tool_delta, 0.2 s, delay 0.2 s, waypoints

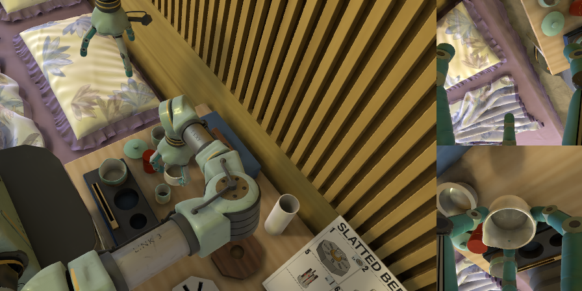R -6 873 513, 0 100 0, -48 0 -88, 59, tips 0 -38 146, 33 20 146, -31 18 146. L -193 718 778, 0 100 0, 57 0 -82, 142, tips 0 82 147, 71 -41 147, -71 -41 147. Camera 1741, 11 82 57, 99 -13 0

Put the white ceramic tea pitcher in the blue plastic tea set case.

R468544498500500499485t500527490i467480484m531481484 L500500500500500500500
